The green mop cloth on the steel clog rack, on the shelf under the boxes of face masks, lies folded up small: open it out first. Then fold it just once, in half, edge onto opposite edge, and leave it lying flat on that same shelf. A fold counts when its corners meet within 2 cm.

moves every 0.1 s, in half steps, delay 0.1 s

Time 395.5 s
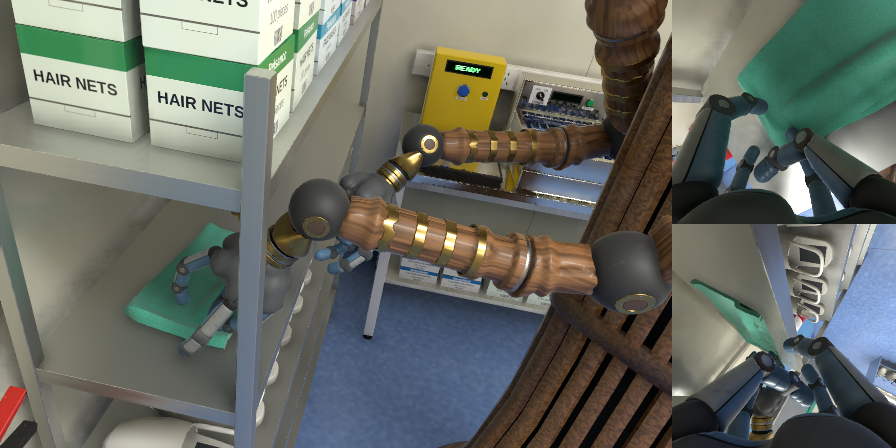C533 R514648455437564457556500417000t500534622i512500679m500554679r456500679e662588495 L471650407445583512522500597018t500466622i545500679m500428679r483500679e613597388

L498498506500500503500
L498498506
L498498506500500503500
L498498506
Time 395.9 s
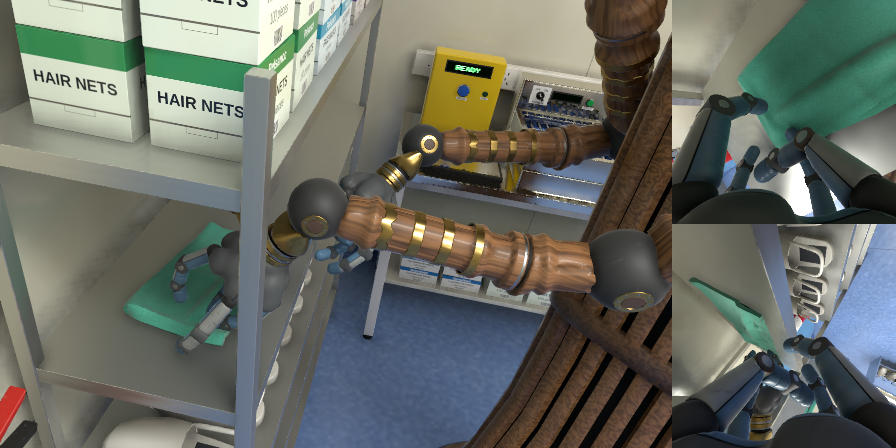C533 R514648455437564457556500417001t500534622i512500679m500554679r456500679e662588495 L470650408444582512522501597018t500466622i545500679m500428679r484500678e613597389

L498498506500500503500
L498498506
L499498504
L500498503502500501500
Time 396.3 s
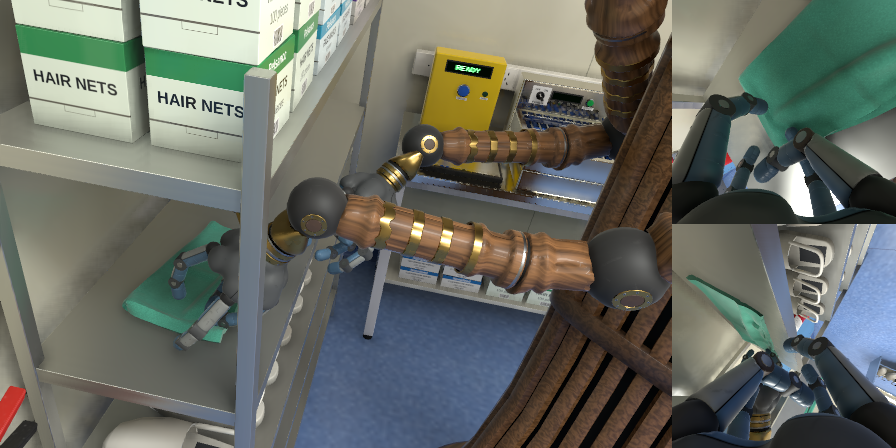C533 R514648455437564457556500417000t500534622i512500679m500554679r456500679e662588495 L469650410443581512522501597018t500466622i545500679m500428679r484500678e612596389

hold
hold
hold
hold
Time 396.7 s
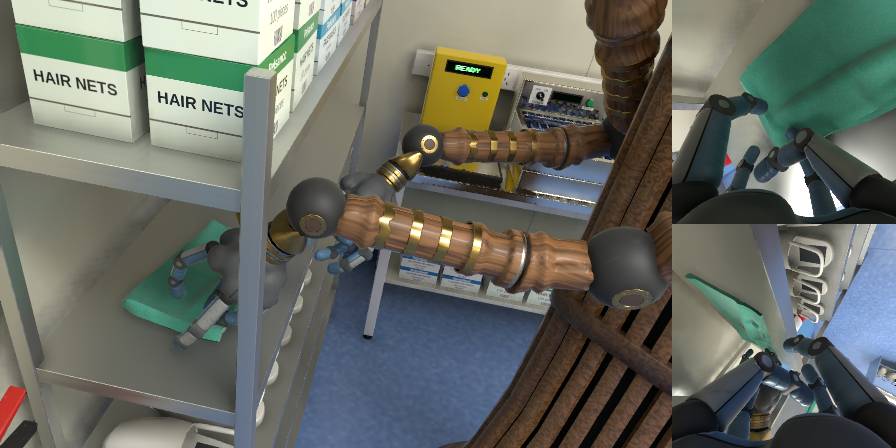C533 R514648455437564457556500417000t500534622i512500679m500554679r456500679e662588495 L469650410443581513522500597018t500466622i545500679m500428679r484500678e612596389

L503494500
L504488501500500503500
L508480499499500504500
L515476496501500506500
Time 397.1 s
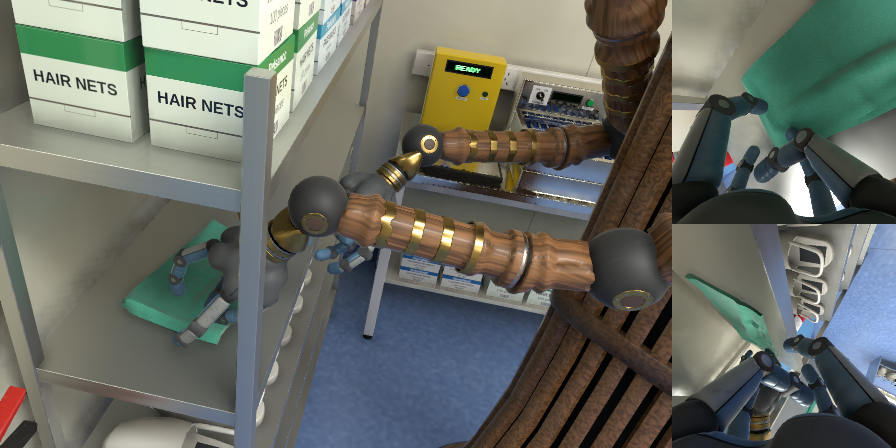C533 R514648455437564457556500417001t500534622i512500679m500554679r456500679e662588495 L469648410442580513522501597018t500466622i545500679m500428679r483500679e614597389

L527472492503500509500e535522495
L539472486502500514500e552534488
L547474484503500517500
L553482481503500517500
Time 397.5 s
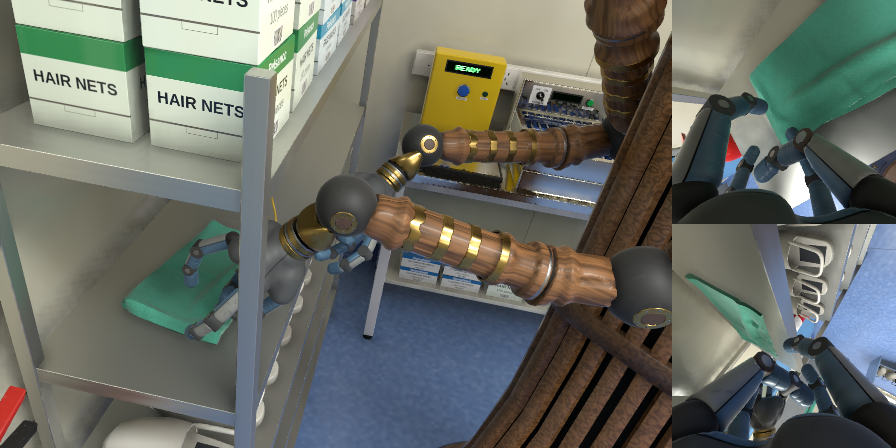C533 R514648455437564457556500417000t500534622i512500679m500554679r456500679e662588495 L476642408435574514522501597018t500466622i545500679m500428679r483500679e625605385

L551492482503498517500
L545496485505498518500
L534498490504498512500
L522498493501500508500
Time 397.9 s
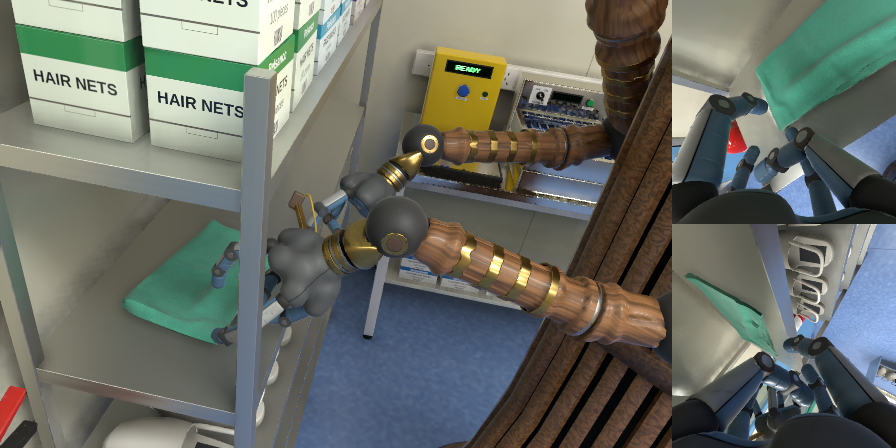C533 R514648455437564457556500417001t500534622i512500679m500554679r456500679e662588495 L486640405426566515521501598018t500466622i545500679m500428679r483500679e639612376

L511500498
L506500499502500501500
L503498500
hold
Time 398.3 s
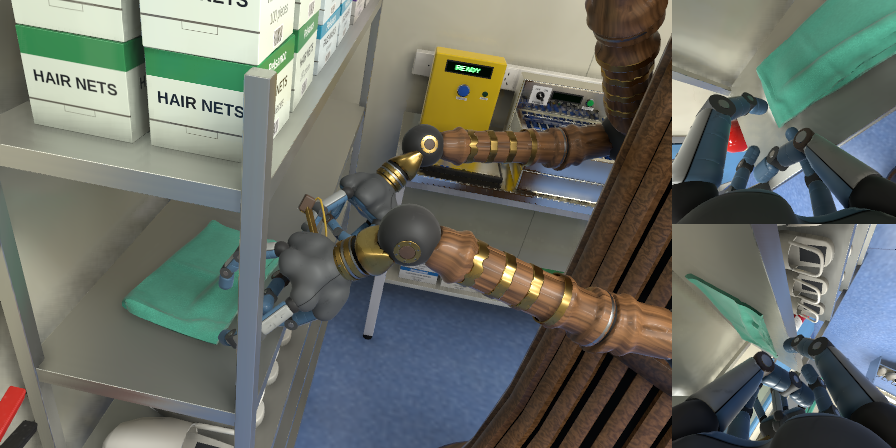C533 R514648455437564457556500417000t500534622i512500679m500554679r456500679e662588495 L487640405425564516521500598018t500466622i545500679m500428679r483500679e640613375

hold
hold
Lt500512525m500514500
Lt500518533m500512501
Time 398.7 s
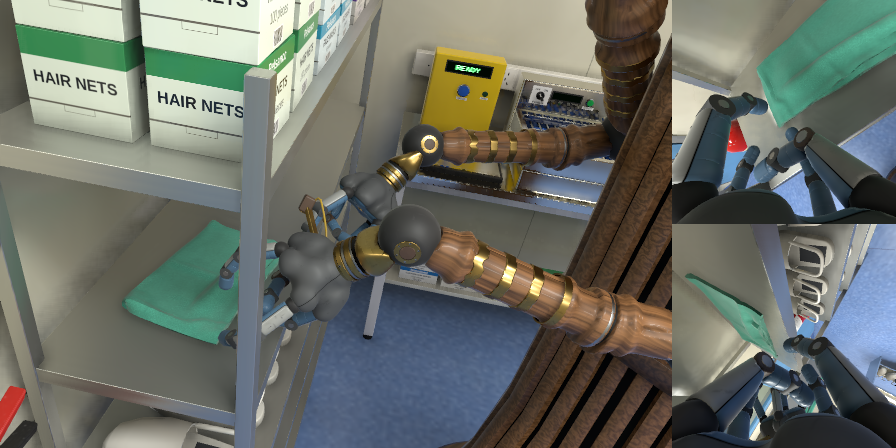C533 R514648455437564457556500417000t500534622i512500679m500554679r456500679e662588495 L487640404425564516521500598018t500467627i545500679m500430679r483500679e640613375

Lt500516526m500512501
Lt500515513m500511501
Lt500514509m500512500
Lt500516511m500512500
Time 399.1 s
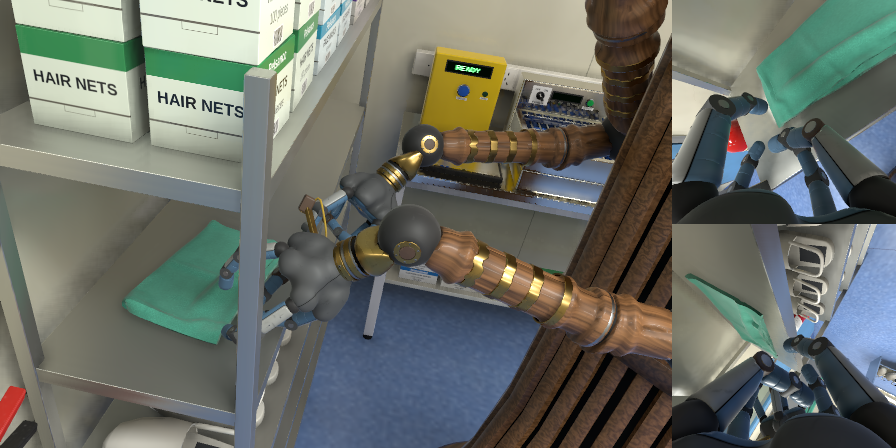C533 R514648455437564457556500417000t500534622i512500679m500554679r456500679e662588495 L487640404425564516521500598023t500488655i545500679m500445680r483500679e640613375

Lt500519512m500513499
Lt500520512m500513499
Lt500519509m500510499
Lt500513503
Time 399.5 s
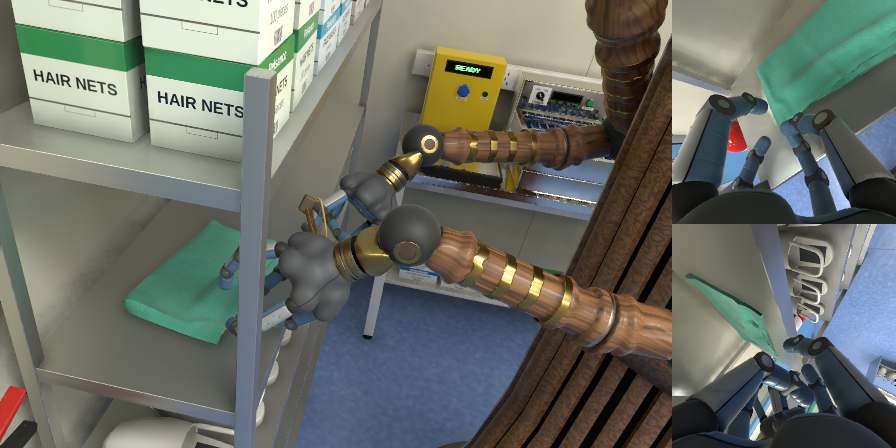C533 R514648455437564457556500417000t500534622i512500679m500554679r456500679e662588495 L487640404425564516521500598032t500512670i545500679m500460679r483500679e640613375

Lt500513502
Lt500513502
Lt500512501m500501500
R504496508 L502498504t500514506
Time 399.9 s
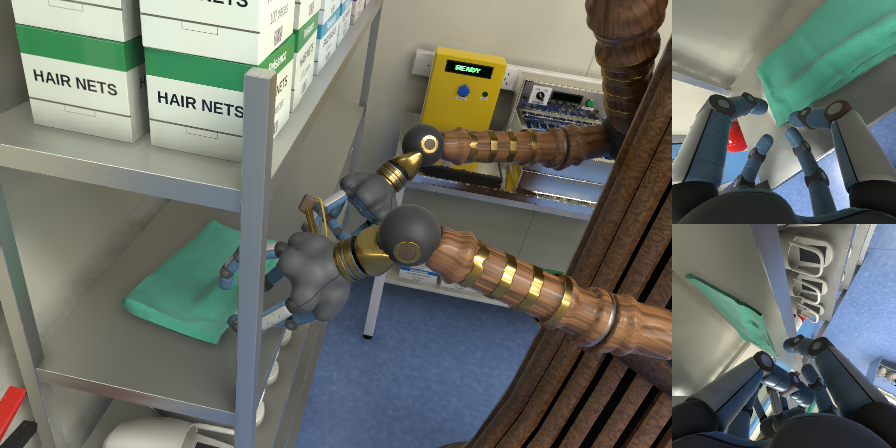C533 R514648455437564457556500417001t500534622i512500679m500554679r456500679e662588495 L487640404425564516521500598045t500527673i545500679m500462679r483500679e640613375

R506496519499500502500 L505498511500498500500t500510506
R510494534499502502500 L507498525498496499500
R513492548498502503500 L508500535500494497500
R513490558498502503500 L510500541500494497500
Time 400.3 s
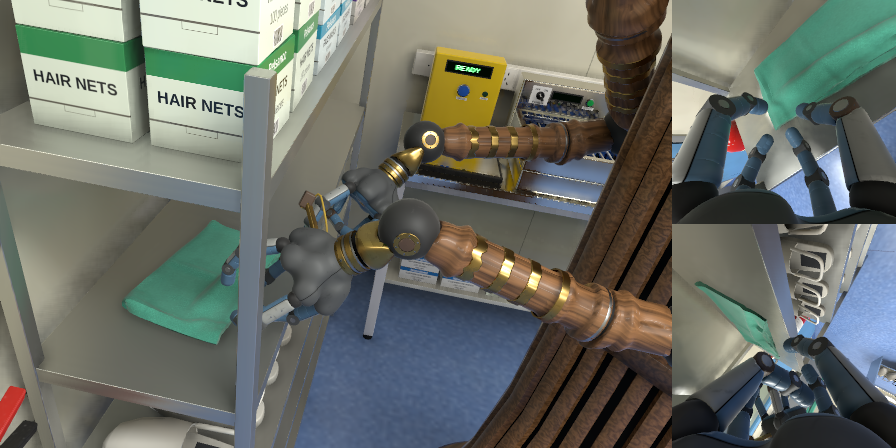C533 R516647463435563457555500417000t500534622i512500679m500554679r456500679e664585499 L487640409426565514518500598055t500537679i545500679m500463679r483500679e640612377

R514492561498504503500e514474522 L511500544500494497500
R514492561e515476518 L510500548500492497500
R512490560499504504500 L510500548500492497500
R511492561 L508502552501492496500
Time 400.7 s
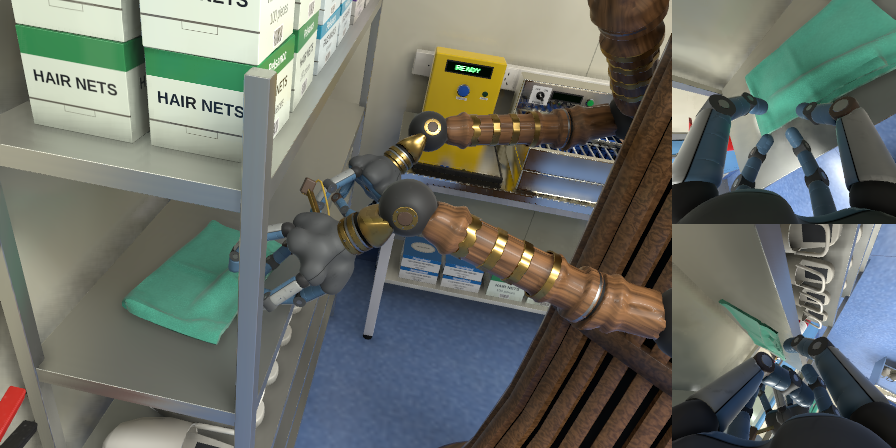C533 R518645475434562458554500416001t500534622i512500679m500554679r456500679e666580502 L489641418426567510514500599055t500537679i545500679m500463679r483500679e639611381

R509492560498502503500 L504504557501492496500
R506492561498504503500 L502504560501492496500
R505494559e501504491 L500506559501492496500
R503492551499502502500e501522471 L501506552501494496500e479482527
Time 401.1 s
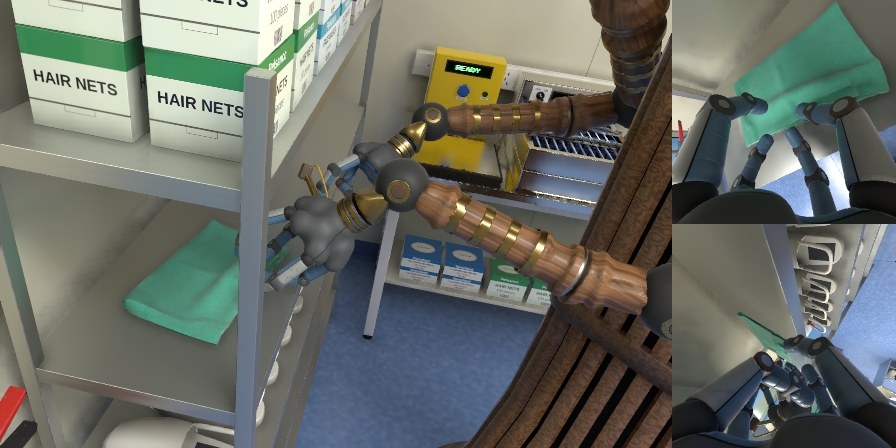C533 R519643491431560459552500414000t500534622i512500679m500554679r456500679e668576506 L489642433428570505506499600055t500537679i545500679m500463679r483500679e636607391

R501494540499502502500e498518479 L500504542500496497500e479486520
R502496526 L500504524501496498500
R502498514 L500500517
R501498506 L501500508
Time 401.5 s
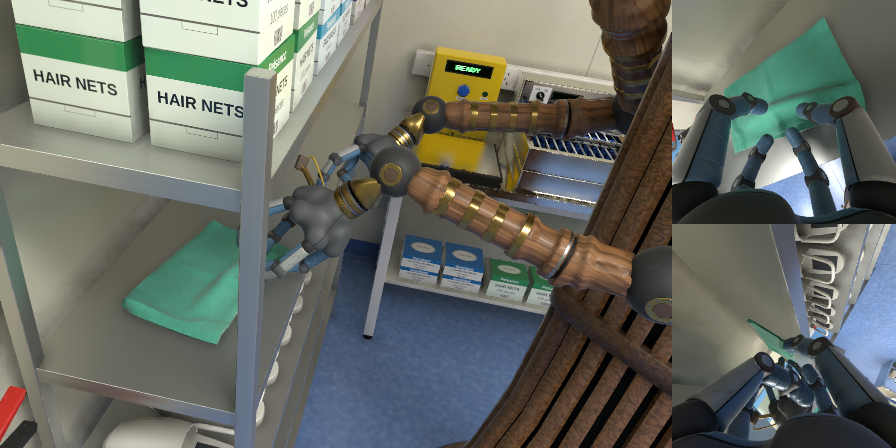C533 R519643497431559459551500414000t500534622i512500679m500554679r456500679e667578504 L489643440429571503504499600055t500537679i545500679m500463679r483500679e633604394

L502498501500500500500
R501498498
hold
hold
hold
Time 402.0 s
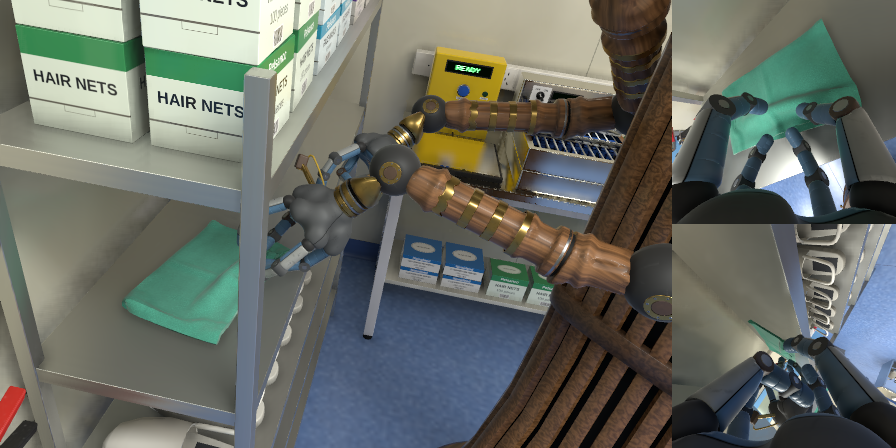C533 R519643498430559459551500414000t500534622i512500679m500554679r456500679e667578504 L489643440429571503504499600055t500537679i545500679m500463679r483500679e633604394

hold
R500500497 L500500497
hold
hold
hold
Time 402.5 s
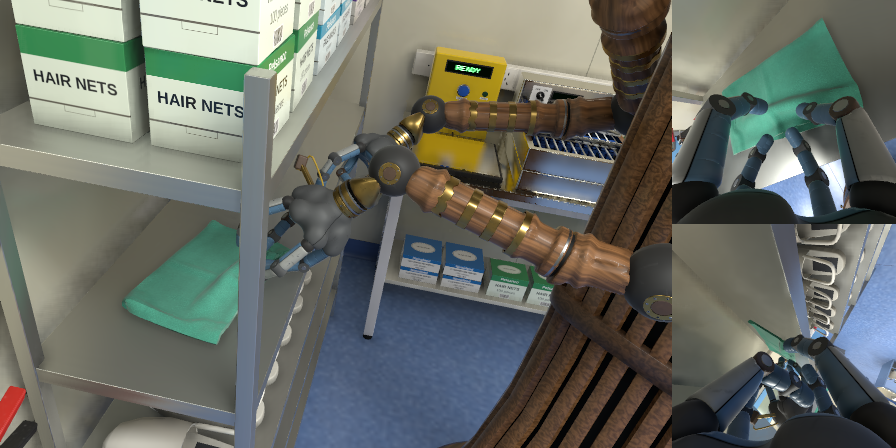C533 R519643497431559459551500414000t500534622i512500679m500554679r456500679e667578504 L489644440429571503504499600055t500537679i545500679m500463679r483500679e633604394

hold
Lr517500490
hold
Lr517500490
Lr515500488
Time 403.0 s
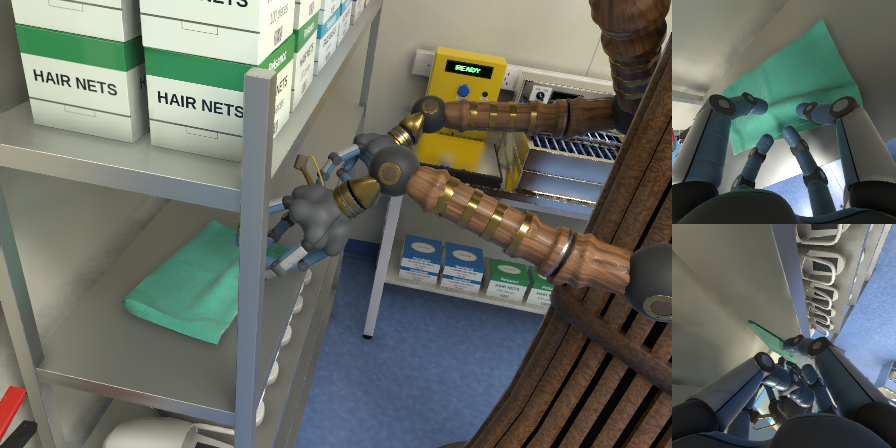C533 R519643497430559459551500414000t500534622i512500679m500554679r456500679e667578504 L489644440429571503504499600055t500537679i545500679m500463679r494500672e633604394

Lr515500488
Lr514500487
Lr513500487
Lr512500486
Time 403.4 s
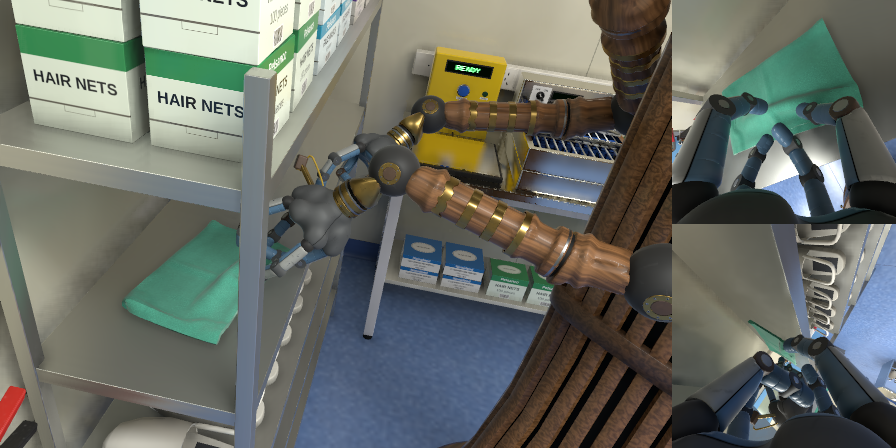C533 R519643497430559459551500414000t500534622i512500679m500554679r456500679e667578504 L489644440429571503504499600055t500537679i545500679m500463679r513500657e633604394

Lr511500487
Lr507500489
Lr504500491
Lr502500493
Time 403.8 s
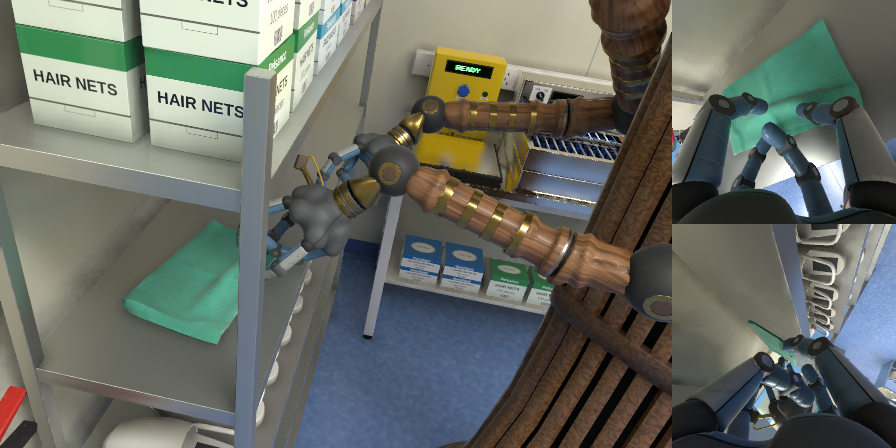C533 R519643497430559459551500414000t500534622i512500679m500554679r456500679e667578504 L489644440429571503504499600055t500537679i545500679m500463679r525500643e633604394

L503500500r502500493
L502506501r501500493
L500512503r501500494
L499518504r501500494
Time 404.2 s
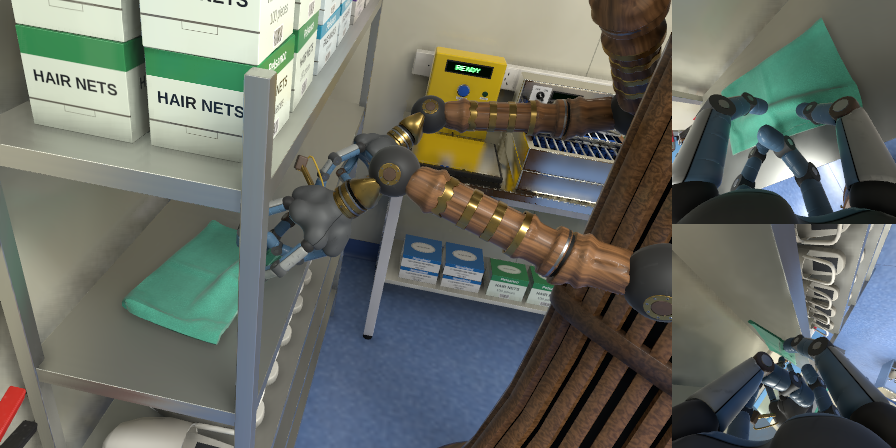C533 R519643497430559459551500414001t500534622i512500679m500554679r456500679e667578504 L489645440429571503504499600055t500537679i545500679m500463679r527500634e633604394

L498524506r501500494
L499522504r500500494
L502516501r500500494
L503512500r500500494
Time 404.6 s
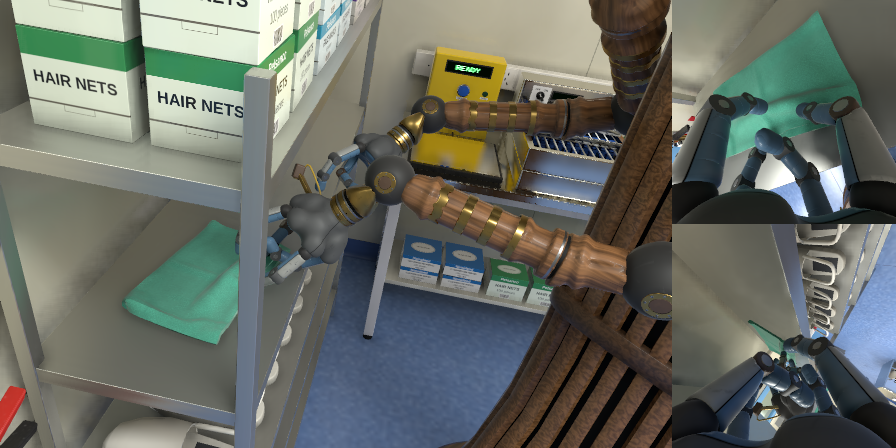C533 R519643497430559459551500414000t500534622i512500679m500554679r456500679e667578504 L488650442429571503504499600055t500537679i545500679m500463679r527500626e632604394

L501510498r500500494
L501508498r499500494
L501506498r499500494
Lr499500495
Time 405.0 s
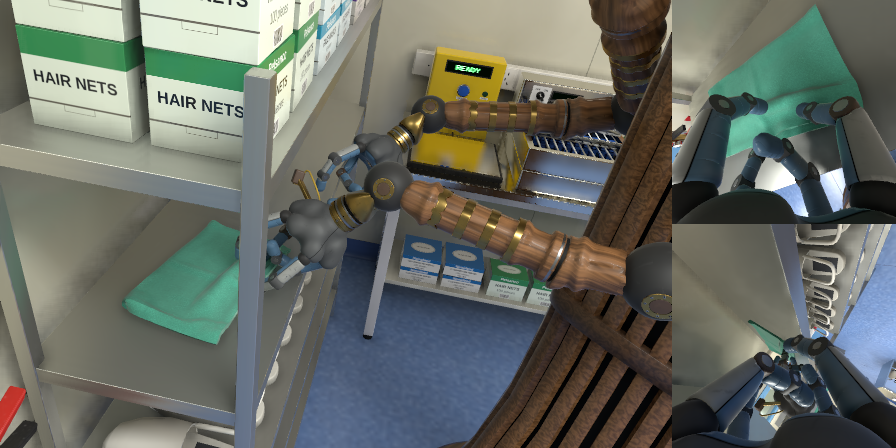C533 R519643497430559459551500414001t500534622i512500679m500554679r456500679e667578504 L488652442429571503504499600055t500537679i545500679m501463679r527500619e632604394

Lr499500495
hold
hold
Lt500499499
hold
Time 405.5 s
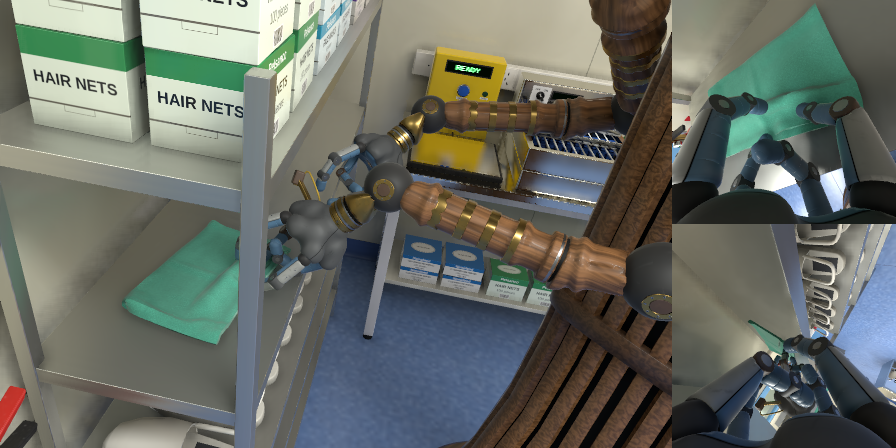C533 R519643497430559459551500414001t500534622i512500679m500554679r456500679e667578504 L488652442429571503504499600054t500537679i545500679m501463679r526500613e632604394

hold
Lt500501500
Lt500514501
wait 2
Lt500508500
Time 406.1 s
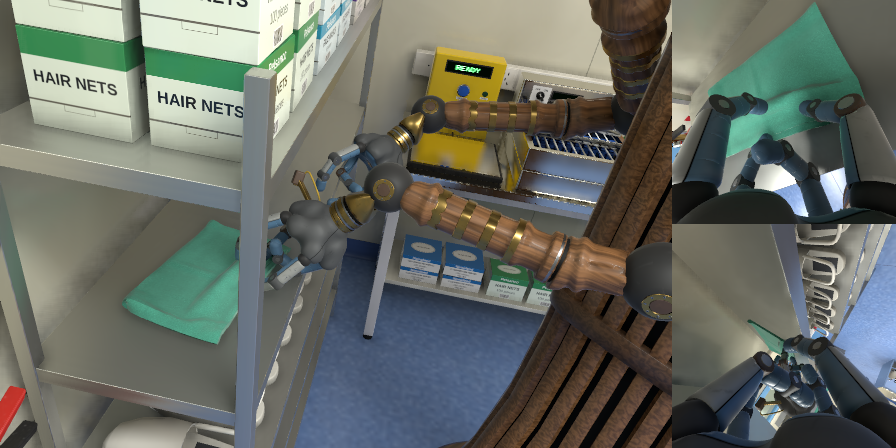C533 R519643497430559459551500414000t500534622i512500679m500554679r456500679e667578504 L488652442429571503504499600065t500548679i545500679m502463679r526500613e632604394

Lt500505499
Lt500502499
Lt500498500
hold
